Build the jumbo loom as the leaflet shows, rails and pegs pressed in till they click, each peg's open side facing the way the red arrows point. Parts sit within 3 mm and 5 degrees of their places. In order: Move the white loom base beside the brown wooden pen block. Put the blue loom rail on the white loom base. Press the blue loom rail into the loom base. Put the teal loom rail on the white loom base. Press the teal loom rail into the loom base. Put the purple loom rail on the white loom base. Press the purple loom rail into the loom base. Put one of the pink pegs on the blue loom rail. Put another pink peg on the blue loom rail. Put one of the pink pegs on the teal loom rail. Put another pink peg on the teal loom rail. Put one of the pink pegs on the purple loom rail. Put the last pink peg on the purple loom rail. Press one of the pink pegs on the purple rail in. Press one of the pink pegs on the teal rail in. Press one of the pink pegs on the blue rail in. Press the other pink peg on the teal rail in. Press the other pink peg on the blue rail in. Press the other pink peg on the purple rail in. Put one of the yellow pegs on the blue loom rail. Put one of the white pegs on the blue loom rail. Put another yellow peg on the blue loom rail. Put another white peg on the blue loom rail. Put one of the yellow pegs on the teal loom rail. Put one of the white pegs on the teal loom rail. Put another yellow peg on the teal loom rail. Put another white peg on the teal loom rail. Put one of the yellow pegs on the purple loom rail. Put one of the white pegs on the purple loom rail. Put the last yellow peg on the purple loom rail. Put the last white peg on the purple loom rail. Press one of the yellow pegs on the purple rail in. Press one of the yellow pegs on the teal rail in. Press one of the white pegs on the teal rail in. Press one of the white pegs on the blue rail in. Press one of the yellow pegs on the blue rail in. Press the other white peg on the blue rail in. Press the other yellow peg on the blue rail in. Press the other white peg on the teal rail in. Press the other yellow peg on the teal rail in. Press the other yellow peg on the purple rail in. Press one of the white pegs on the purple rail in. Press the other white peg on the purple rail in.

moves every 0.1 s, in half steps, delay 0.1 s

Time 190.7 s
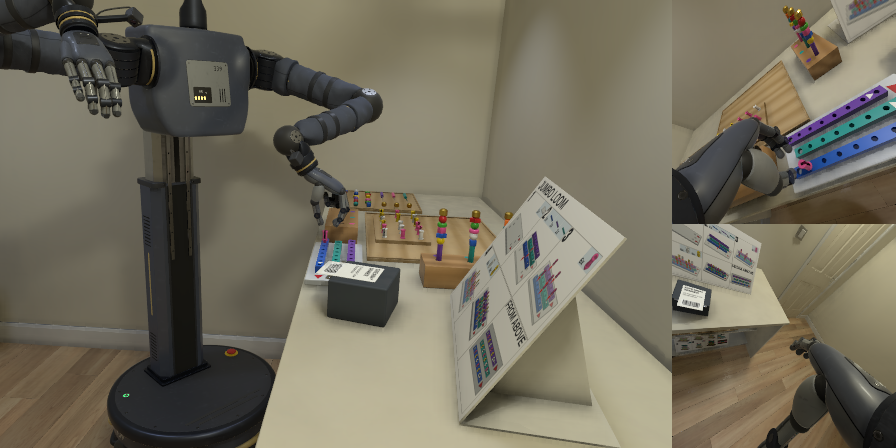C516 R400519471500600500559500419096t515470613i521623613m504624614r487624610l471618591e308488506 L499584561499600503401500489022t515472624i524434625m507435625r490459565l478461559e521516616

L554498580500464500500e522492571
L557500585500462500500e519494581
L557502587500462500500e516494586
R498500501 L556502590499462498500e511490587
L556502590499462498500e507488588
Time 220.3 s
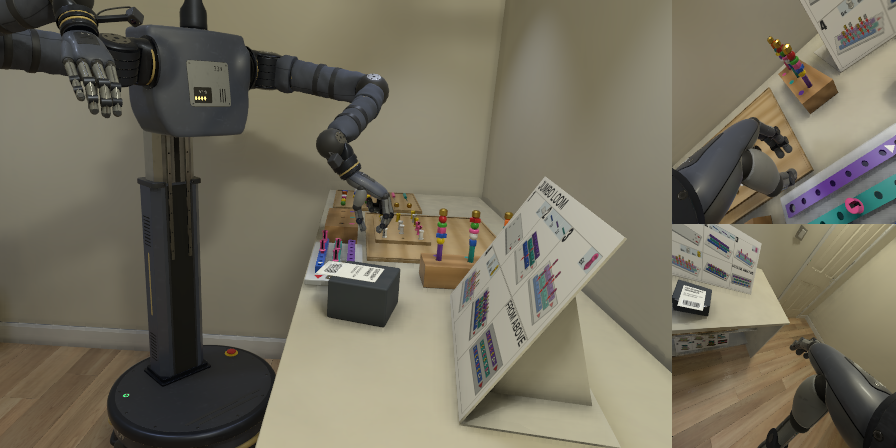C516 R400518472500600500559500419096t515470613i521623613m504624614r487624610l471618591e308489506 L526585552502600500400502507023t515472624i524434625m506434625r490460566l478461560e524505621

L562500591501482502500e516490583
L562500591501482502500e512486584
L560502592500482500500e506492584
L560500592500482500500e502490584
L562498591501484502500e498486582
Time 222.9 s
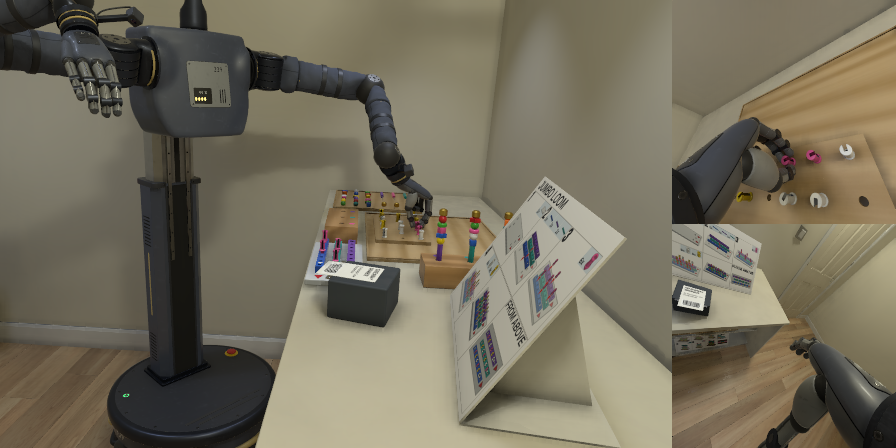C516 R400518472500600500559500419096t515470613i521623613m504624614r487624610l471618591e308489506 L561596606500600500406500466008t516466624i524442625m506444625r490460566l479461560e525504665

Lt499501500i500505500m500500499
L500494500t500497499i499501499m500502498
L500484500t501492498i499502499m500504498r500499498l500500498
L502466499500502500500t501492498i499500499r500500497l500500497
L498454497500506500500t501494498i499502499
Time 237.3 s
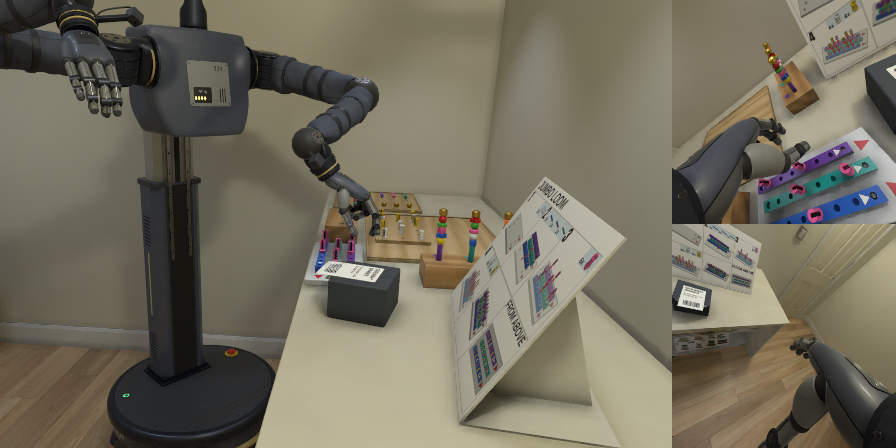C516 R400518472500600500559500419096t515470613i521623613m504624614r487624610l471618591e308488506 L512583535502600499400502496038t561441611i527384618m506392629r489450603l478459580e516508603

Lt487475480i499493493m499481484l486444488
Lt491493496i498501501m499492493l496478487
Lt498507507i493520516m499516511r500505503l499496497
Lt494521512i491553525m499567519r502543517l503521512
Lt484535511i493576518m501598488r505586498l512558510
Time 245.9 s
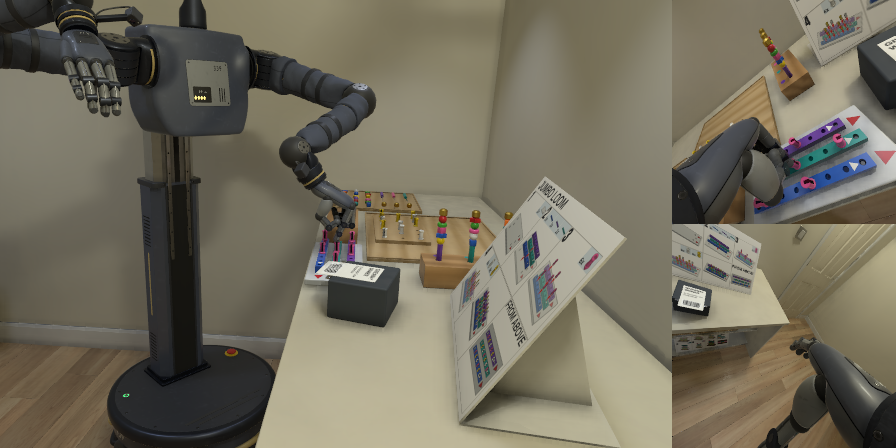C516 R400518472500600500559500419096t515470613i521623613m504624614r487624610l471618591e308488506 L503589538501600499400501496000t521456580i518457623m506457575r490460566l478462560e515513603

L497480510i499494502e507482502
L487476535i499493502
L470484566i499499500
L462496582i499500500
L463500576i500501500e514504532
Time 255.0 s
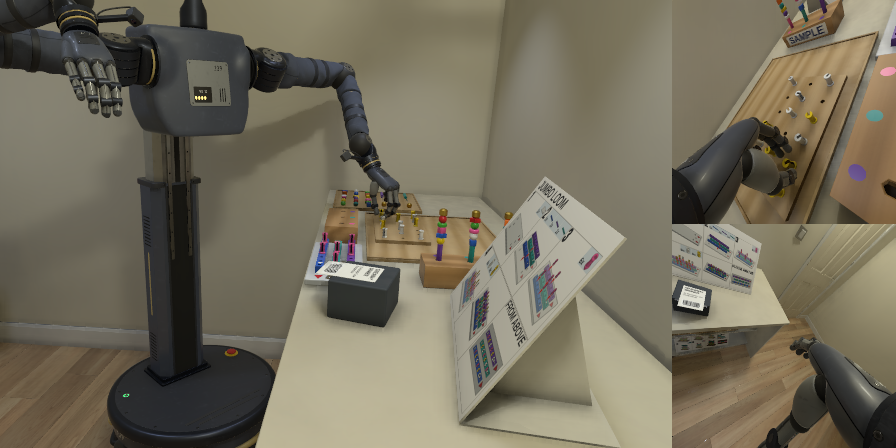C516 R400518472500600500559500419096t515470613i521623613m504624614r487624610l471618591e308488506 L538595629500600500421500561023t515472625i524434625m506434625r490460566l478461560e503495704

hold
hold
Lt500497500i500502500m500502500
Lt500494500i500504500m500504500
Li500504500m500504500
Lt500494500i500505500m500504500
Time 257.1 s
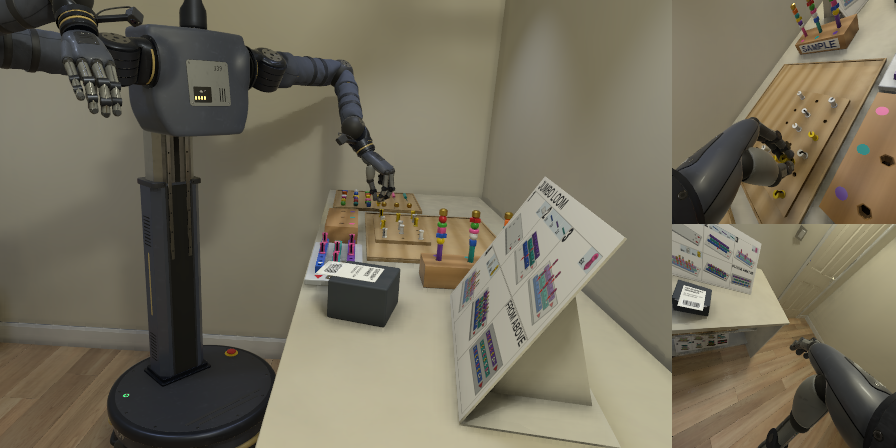C516 R400518472500600500559500419096t515470613i521623613m504624614r487624610l471618591e308488506 L532582622500600500413500550002t515460624i524444625m507441625r490460560l479461555e503494704

L448498396500482500500r500499498l500499498e569564399
L449498398500482500500t501491497r500499498
L453496400502482499500
L447500402502482499500r499499498l500499499
L444500404502482499500
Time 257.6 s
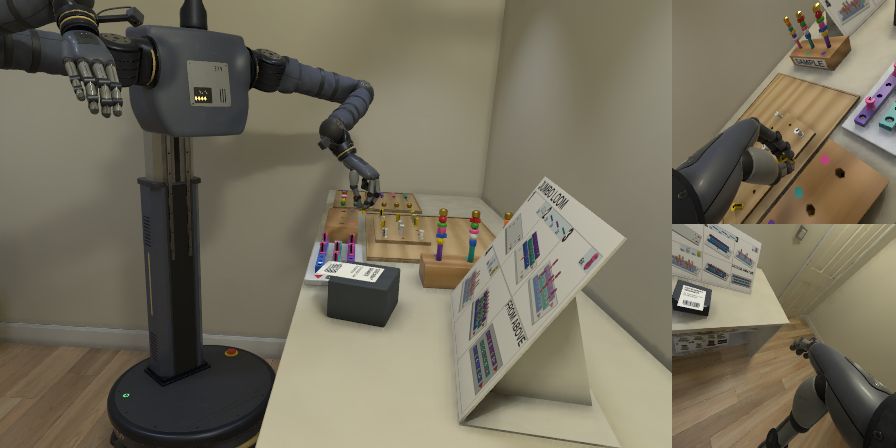C516 R400518472500600500559500419096t515470613i521623613m504624614r487624610l471618591e308489506 L519581594501600499406501534002t516460625i524444625m506442625r490458557l478459552e520510678

L440500405500482500500e512556357
L439500403500482500500e499548357
L443498403502482499500e486544360
L450500402502482499500e475538368
L456502406499484498500e466530380
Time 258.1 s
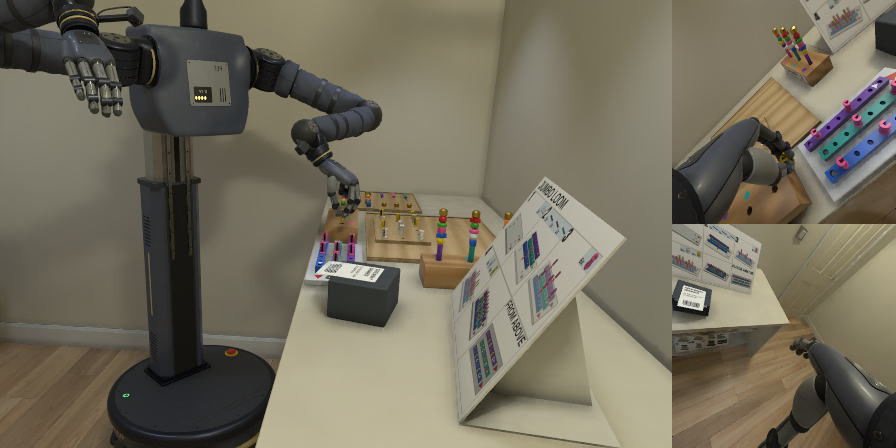C516 R400518472500600500559500419096t515470613i521623613m504624614r487624610l471618591e308488506 L504581568501600500402501518001t516460624i524444625m506442625r490458556l478458551e522525640

L464512420499484498500t499492497i499505498r500499499e463526402
L468524439500484500500e463526425
L480534465500488500500
L492538486499492498500
L499528498
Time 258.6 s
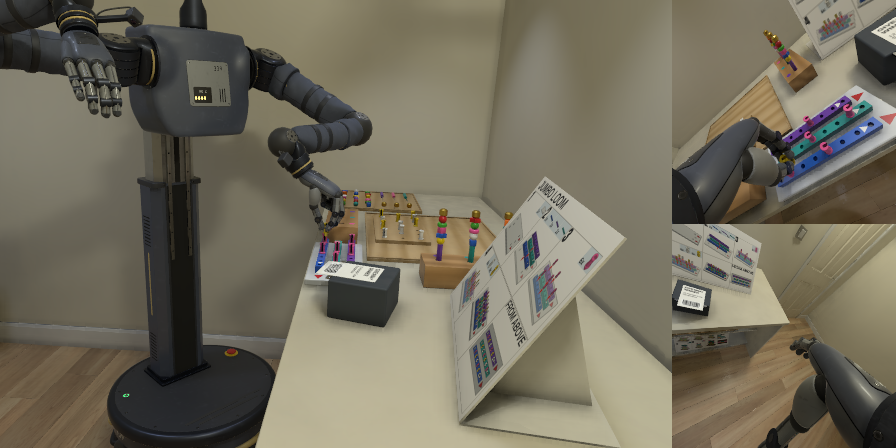C516 R400518471500600500559500419096t515470613i521623613m504624614r487624610l471618591e308488506 L495586549502600501400502503001t515460624i524445625m506442625r490457556l478458551e513532616

L498512501
hold
hold
L498502497504500499500
L496506495507500500500
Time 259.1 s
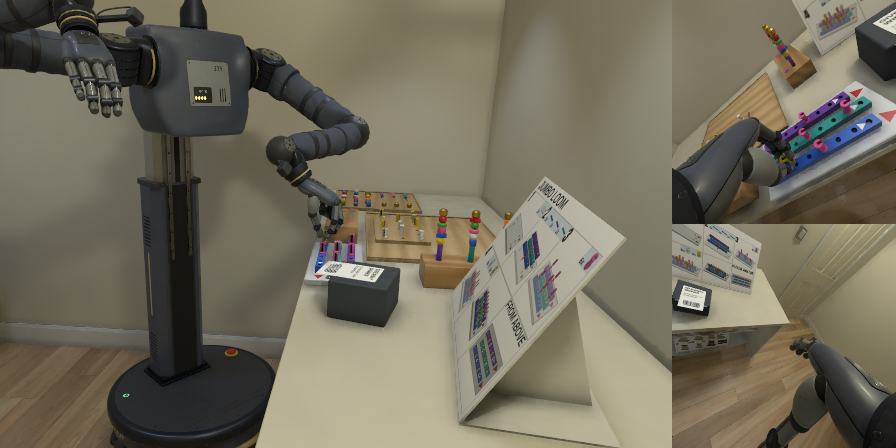C516 R400518472500600500559500419096t515470613i521623613m504624614r487624610l471618591e308488506 L495590549503600500400503502001t515460624i524445625m506442625r490457556l478458551e512534616

L498508497
L499508498503500500500
hold
L498502501
Li499503499
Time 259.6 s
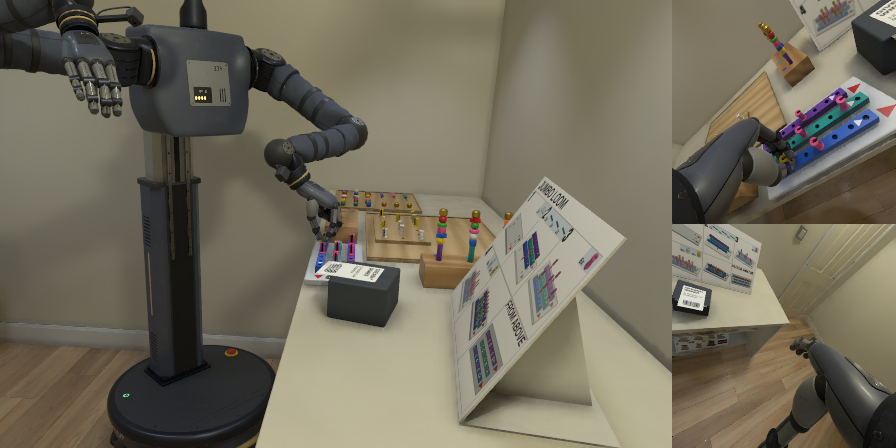C516 R400518472500600500559500419096t515470613i521623613m504624614r487624610l471618591e308488506 L494591548503600504400503502001t515460624i524445625m506442625r490457556l478458551e511535614

L500502500
hold
L500504500
hold
L500502500
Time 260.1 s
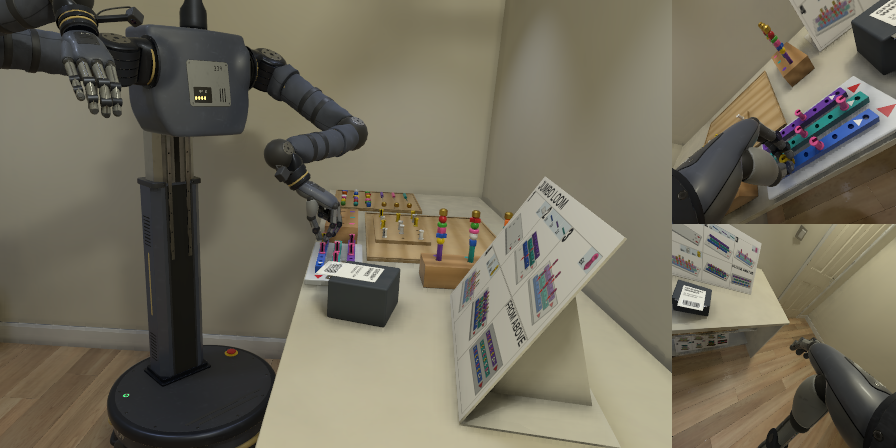C516 R400518472500600500559500419096t515470613i521623613m504624614r487624610l471618591e308488506 L494591548503600504400503502001t515460624i523445625m506442625r490457556l478458551e511535614

L500500500t500494498i500502499m500504498
Lt500498500i500501500m500501500
Lt500501500i500499500m500499500
Lt500502500i500498500m500498500
Lt500503500i500496500m500497500
Lt500504500i500495500m500496500
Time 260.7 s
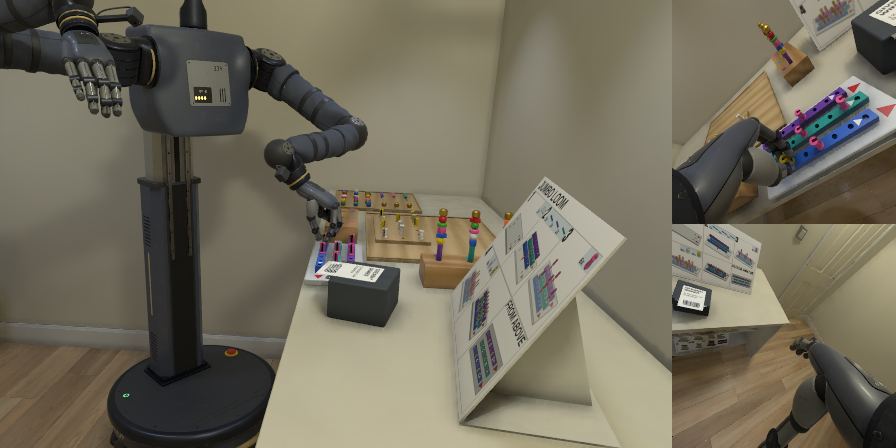C516 R400518472500600500559500419096t515470613i521623613m504624614r487624610l471618591e308488506 L494591548503600504400502502004t515462625i524444625m506441625r490457556l478458551e511535614

Lt500507500i500493500m500493500r500502504l501502502
Li500495500m500496500r500501504l500501503
Li500498500m501500500r500502507l501502506
Lt500502500
L500498500r500500504l500500503
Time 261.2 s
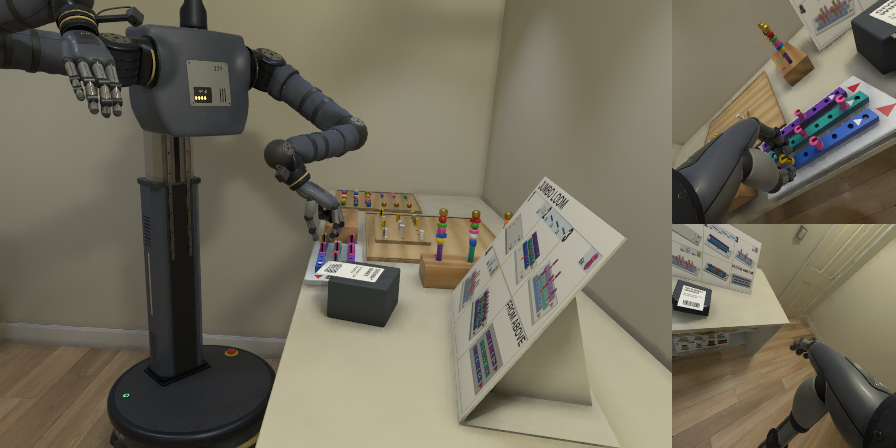C516 R400518472500600500559500419096t515470613i521623613m504624614r487624610l471618591e308488506 L494592548503600504400502502018t515469625i524436625m506434625r490459559l478460554e511535614

L502488499r500500502l500500502
L503476500r500500502
L506470508500502500500
L512468519500504500500t500502500i500497500m500498500r500500501l501500501
L529478541500504500500r500500501e531478544
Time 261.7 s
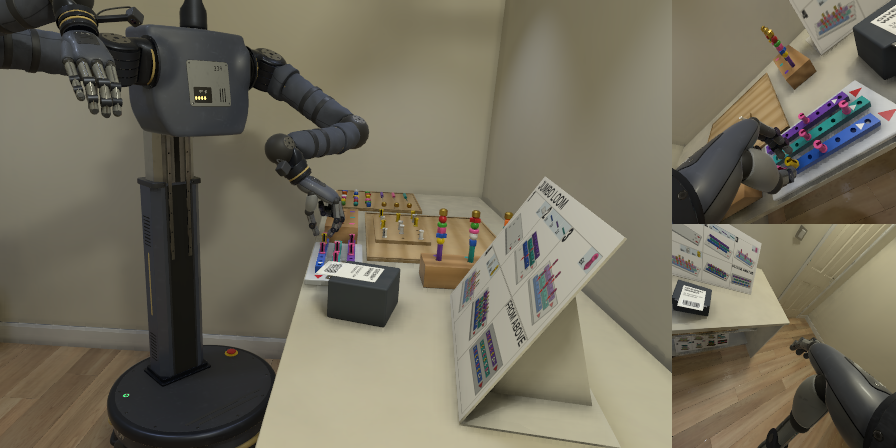C516 R400518471500600500559500419096t515470613i521623613m504624614r487624610l471618591e308488506 L495587549503600504400503502018t515470625i524437625m507436625r490460565l478461559e512534614

L543492563498504501500t500502500e536478570
L550498578498506501500e538478592
L550498585498506501500e533476603
L552500591498506501500e527472611
L553500593498506501500e520466618
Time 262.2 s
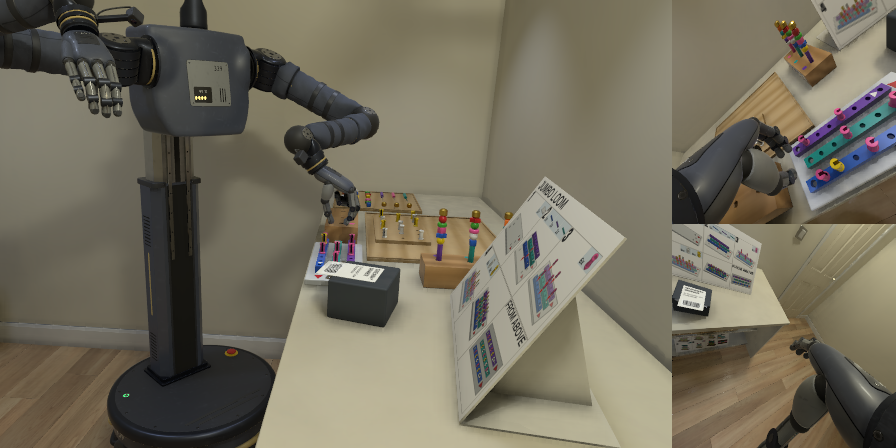C516 R400518472500600500559500419096t515470613i521623613m504624614r487624610l471618591e308488506 L505584565502600503400502507023t515472625i524434625m507434625r490460566l479461560e520528634

L556500593498506501500e512460621
L559500591498506501500e501456620
L559500591498506501500e490454618
L558500589500508500500e482450615
L558500592500508500500e472446612
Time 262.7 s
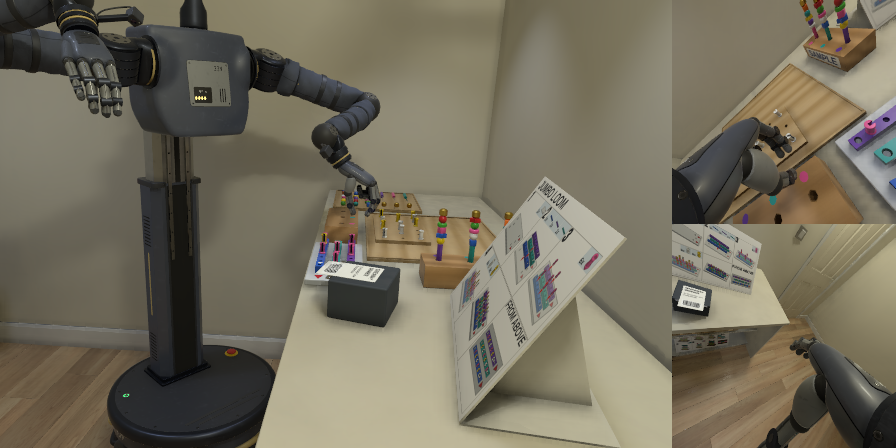C516 R400518472500600500559500419096t515470613i521623613m504624614r487624610l471618591e308488506 L520584590501600501401501513023t515472625i524434625m507434625r490460566l479461560e522517666

L558500592498506501500
L554504587498504501500
L547508575498506501500
L534522554498506501500
L520538535498504501500
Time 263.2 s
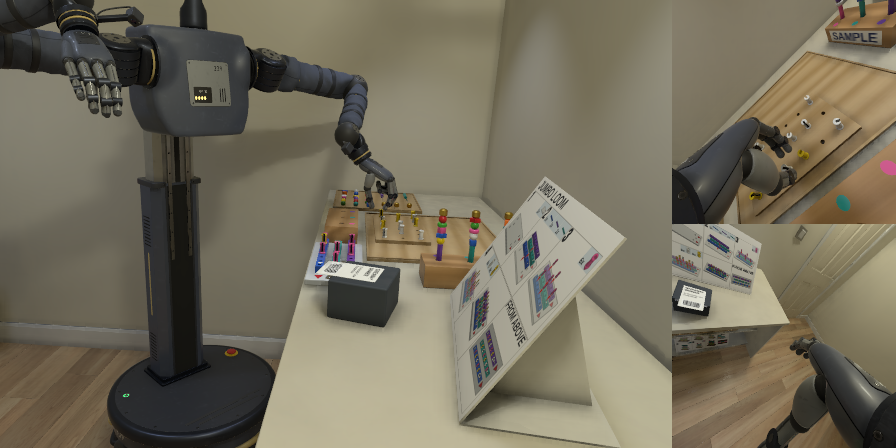C516 R400518472500600500559500419096t515470613i521623613m504624614r487624610l471618591e308488506 L534585613501600500402500519023t515472625i524434625m507434625r490460566l479461560e512504692

L508542517500502500500
L503536508500502500500
L501520502500502500500
hold
L500500500
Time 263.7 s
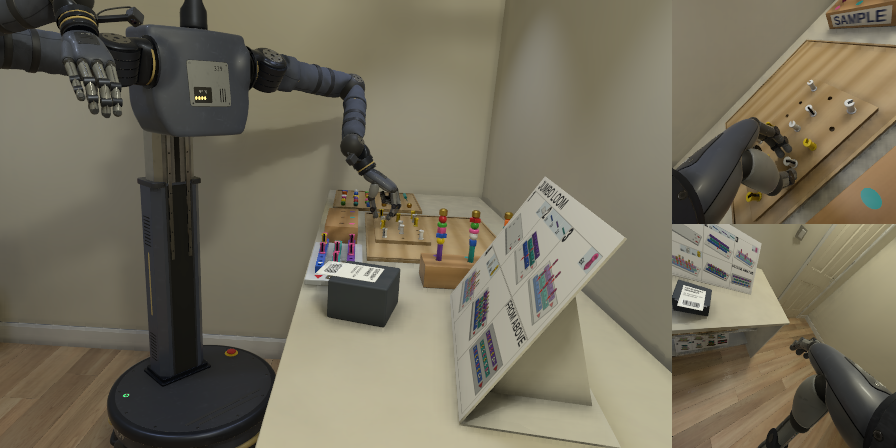C516 R400518472500600500559500419096t515470613i521623613m504624614r487624610l471618591e308488506 L537594618500600500402500522023t515472625i524434625m507434625r490460566l479461560e511504694

hold
L500502500
L500508500
L501514502
L500510503
L498504501
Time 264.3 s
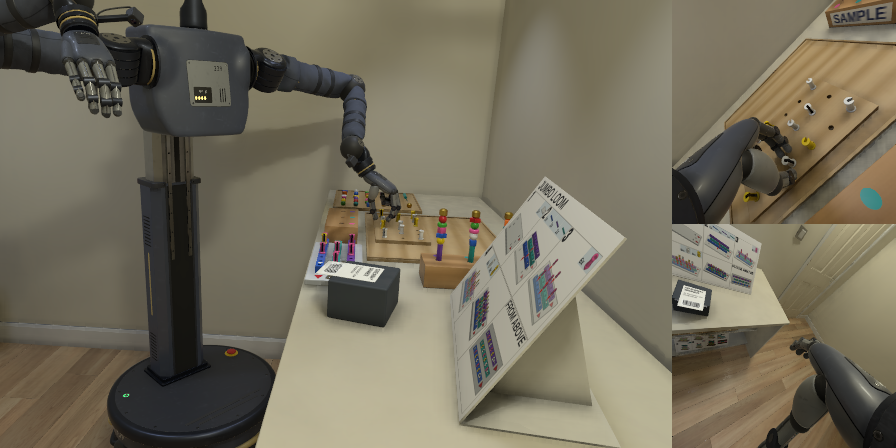C516 R400518472500600500559500419096t515470613i521623613m504624614r487624610l471618591e308488506 L537596619500600500402500522023t515472625i524434625m507434625r490460566l479461560e511505693

hold
Lt500495500i500503500m500504500
Lt500494500i500504500m500505500
Lt500494500i500504500m500505500
Lt500495500i500504500m500505500
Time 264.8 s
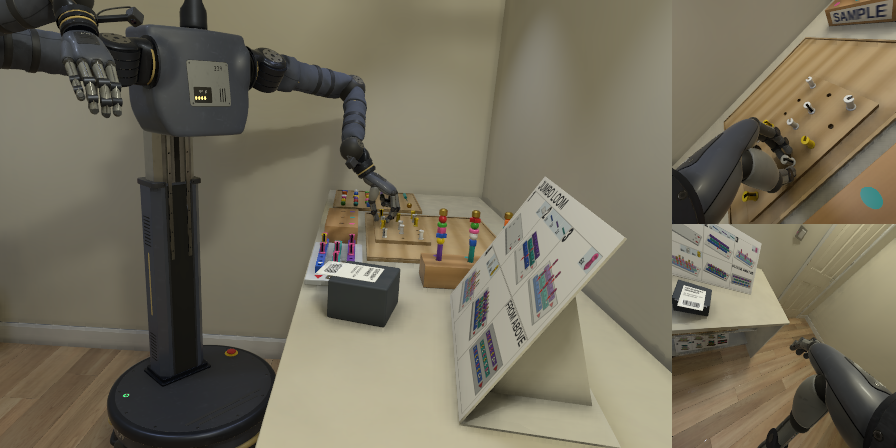C516 R400518472500600500559500419096t515470613i521623613m504624614r487624610l471618591e308488506 L537596619500600500402500522015t515468625i524437625m507438625r490460566l479461560e512505693

Lt500495500i500504500m500505500
Lt500495500i500504500m500506500
Lt500495500i500504500m500506500
Lt500500499i500504500m500501499
Lt500500499i500505500
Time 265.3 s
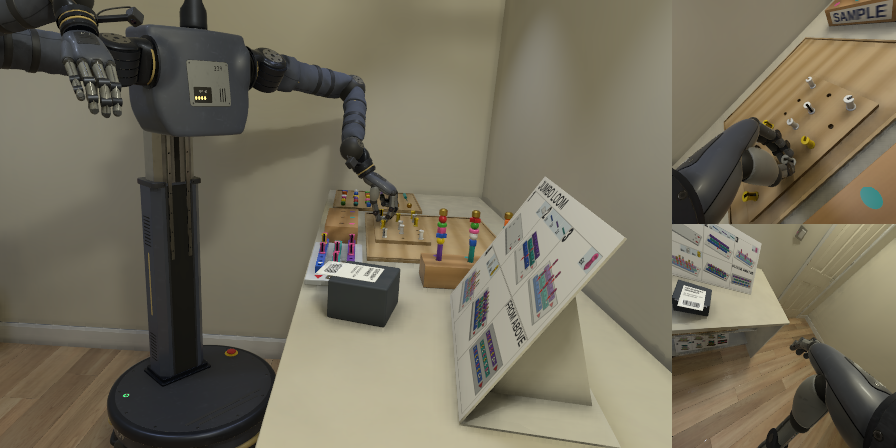C516 R400518472500600500559500419096t515470613i521623613m504624614r487624610l471618591e308488506 L537596619500600500402500522005t515463625i524443625m507444627r490460566l479461560e512505693

L500494500t500493498i500501499m499504498
L500482500t501488497i499501499m499506498r500500498l500500498
L498464501500496500500r500500497
L498448501500492500500t500491498i499503499r500500497l500500497
L494436492500488500500t500493498r500500497
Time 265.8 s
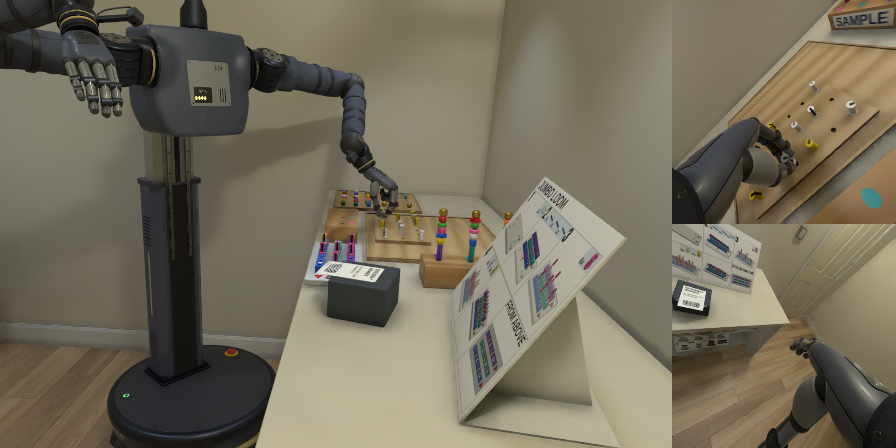C516 R400518472500600500559500419096t515470613i521623613m504624614r487624610l471618591e308488506 L537591619500600500402500520002t516461624i524442626m506445626r490460564l479461558e511503694

L487436480500486500500i499505498r500500497l501499498
L476458455502486499500r500500497l501499498
L465482431502486499500t500491497m500505498l500499498e542534433
L456494413500484500500t500490497m500505498r500499497l500500498
L450498405500484500500t500489497l500500498
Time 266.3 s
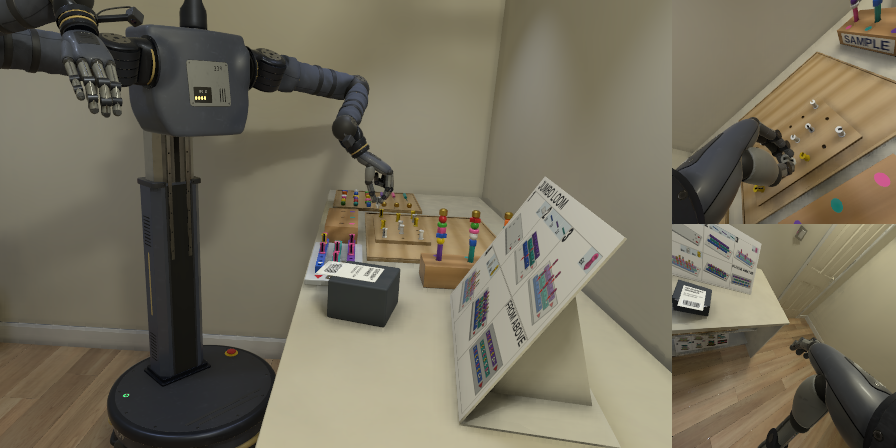C516 R400518472500600500559500419096t515470613i521623613m504624614r487624610l471618591e308488506 L531580608501600500400501507002t516461625i524443625m506445626r490460560l479460554e515505688

L445502401502484499500r500499498l500499498
L443504400502482499500t499490497i499505499m500506498r500499498l500499498e528554363
L445502399500482500500i499506498
L446502400502484499500
L443504403502484499500r500499499l500499499e488540366
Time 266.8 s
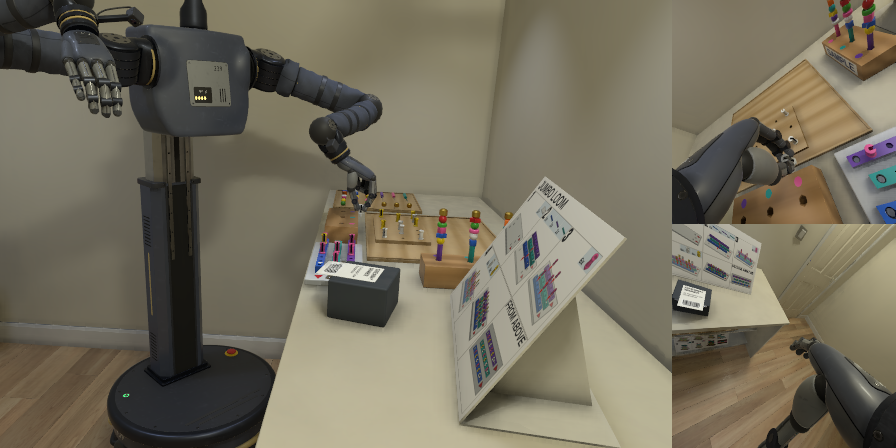C516 R400518472500600500559500419096t515470613i521623613m504624614r487624610l471618591e308488506 L518580583501600500400501493002t516461625i524443625m507445626r490458557l478459552e524519655

L442504404500484500500e484514364
L442502404500482500500e480486362
L442500404500482500500e473470362
L444498404500484500500e463462370
L449500410500486500500e457456382
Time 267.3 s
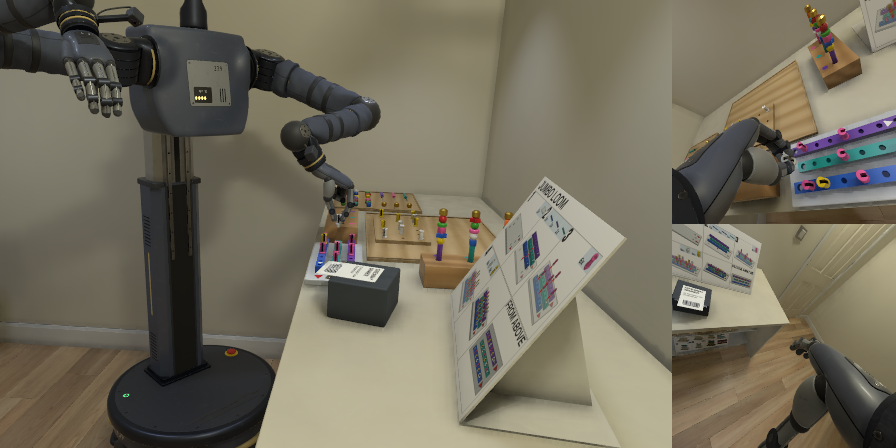C516 R400518472500600500559500419096t515470613i521623613m504624614r487624610l471618591e308488506 L502581554502600501403502475001t515461625i524443625m507445626r490457556l478458551e519521618

L462514434500486500500e458466409
L477532457500488500500e463494442
L491542479500490500500e474516472
L499540496500494500500e484520489
L501524502t499492497i499504499m499505498e494512499
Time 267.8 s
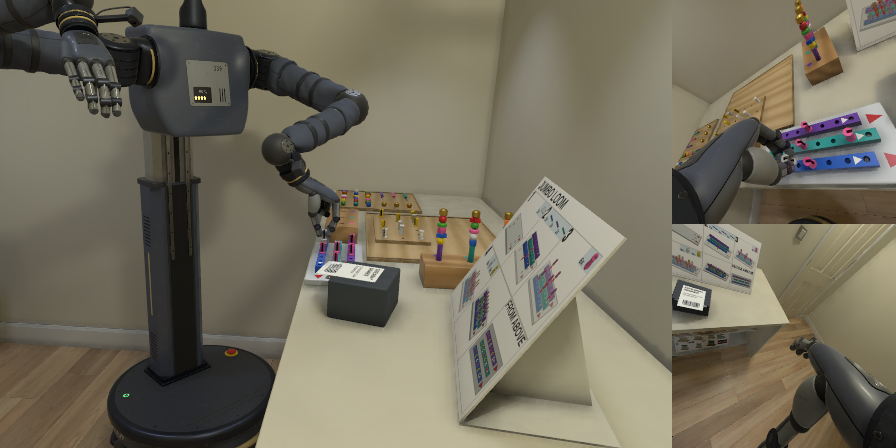C516 R400518471500600500559500419096t515470613i521623613m504624614r487624610l471618591e308488506 L495588541502600502407503464001t515461625i524443625m507445626r490457556l478458551e509517596

Lt499493498m500504498r499500501l501501501e500502500
Lm500504498l501501502
Lr500500502
L498500501
L498502501502512499500
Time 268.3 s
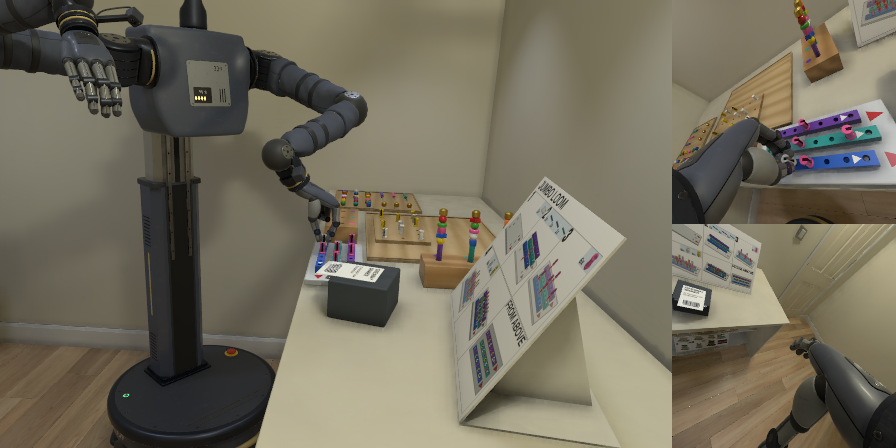C516 R400518471500600500559500419096t515470613i521623613m504624614r487624610l471618591e308489506 L495589541502600502407503464002t515461625i524443625m507445626r490458558l479459552e509518596

L498504504503522498500
L500506503502516499500
L500506503500506500500
L500506503
hold
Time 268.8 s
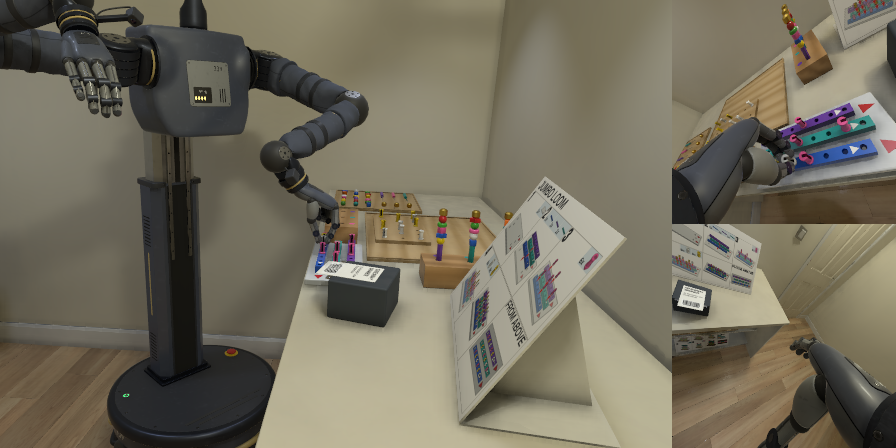C516 R400518472500600500559500419096t515470613i521623613m504624614r487624610l471618591e308489506 L494591542503600503403504475002t515461625i524443625m507445626r490458558l479459553e509517597

hold
hold
L500502500
L502504499
hold
L500500500t499494498i499503499m500503499
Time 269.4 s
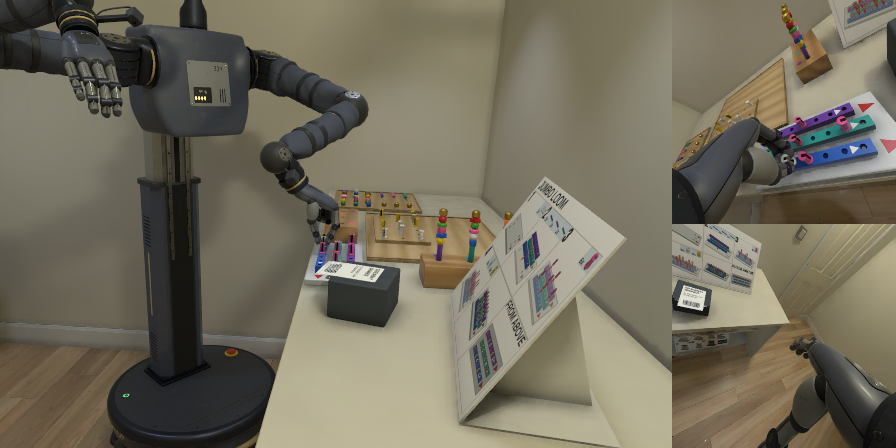C516 R400518472500600500559500419096t515470613i521623613m504624614r487624610l471618591e308489506 L494591542503600503403504474002t515461625i524443625m507445626r490458558l479459553e509518597

Lt500498500i500501500m500501500
L500500500t500501500i500499500m500499500
Lt500502500i500498500m500498500
Lt500503500i500496500m500496500
Lt500504500i500496500m500495500
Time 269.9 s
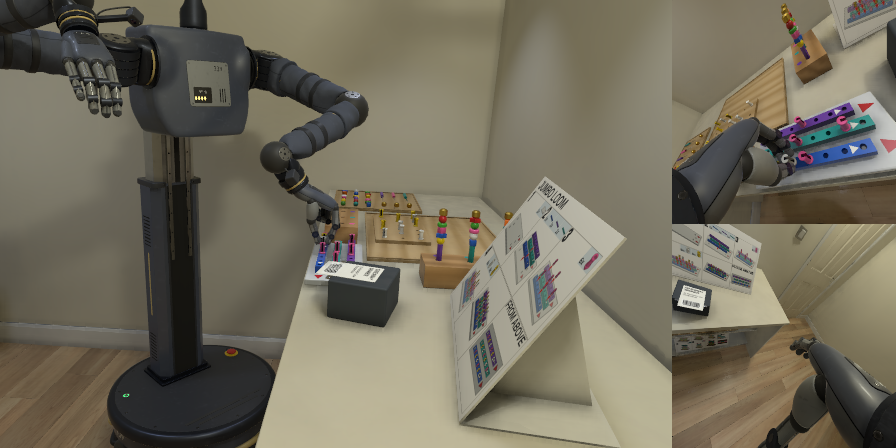C516 R400518472500600500559500419096t515470613i521623613m504624614r487624610l471618591e308489506 L494591542503600503403504474006t515463625i524441626m507444626r490458558l479459553e509518597

Lt500505499i500495499m500495499r500502503l500502502
Lt500503499i499499500r500502504l500501504
Lt500501499i499501500m500499499r500501502
Lr500500502l500500503
Lt500501500i500499500m500499500r500500502
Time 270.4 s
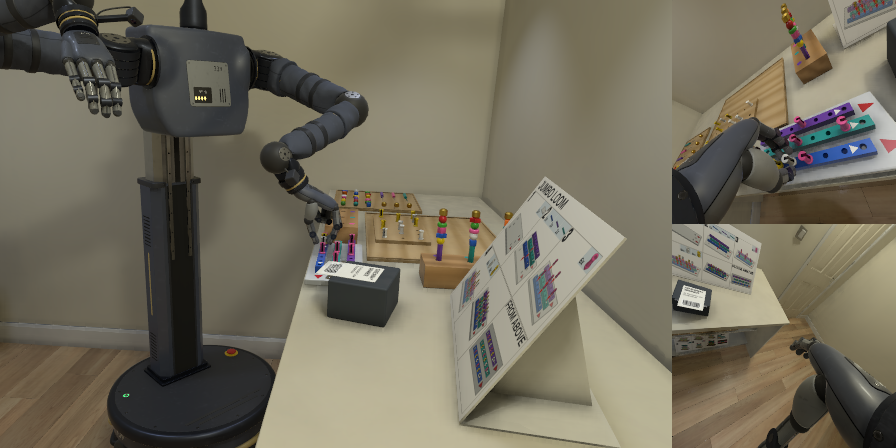C516 R400518472500600500559500419096t515470613i521623613m504624614r487624610l471618591e308489506 L494591542503600503403504474014t515468624i524438625m507438625r490459561l478460556e509518597

L500496500i500499500l500500502
L501492502t500502500i500498500m500498500r500500502
L503486500r500500502
L502480499r500500502
L500470500l501501501
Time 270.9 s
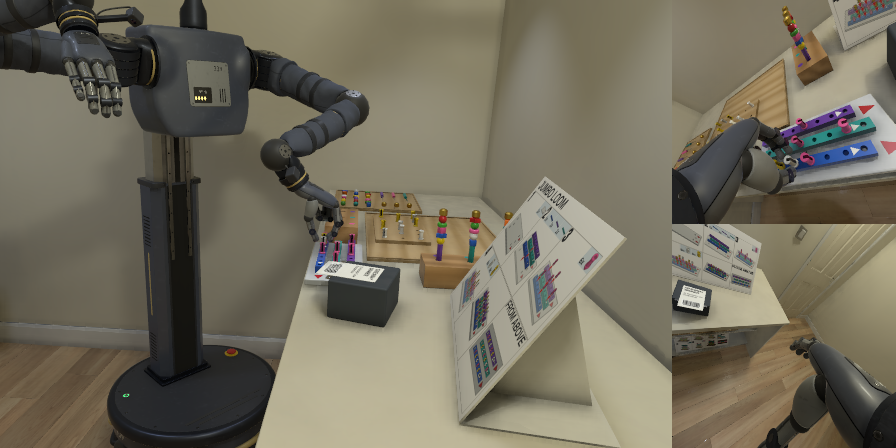C516 R400518472500600500559500419096t515470613i521623613m504624614r487624610l471618591e308489506 L495589542503600503403504475018t515469624i523436625m507437625r490459565l478460559e510517597

L498464501r500500501
L500460500
L503462500e507476500
L503476500
hold
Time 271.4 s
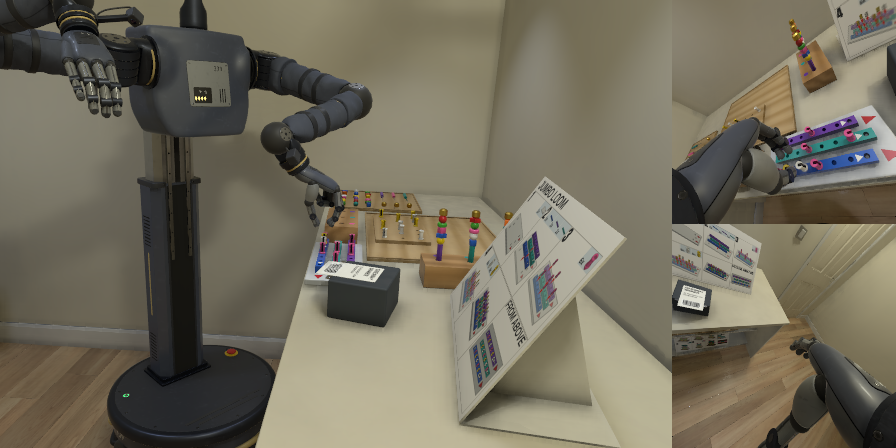C516 R400518472500600500559500419096t515470613i521623613m504624614r487624610l471618591e308489506 L495580541503600503403504475018t515469624i523436625m507436625r490460566l479461560e512512597

hold
L500500500
Le496522505
Le497538512
Le495548516
hold
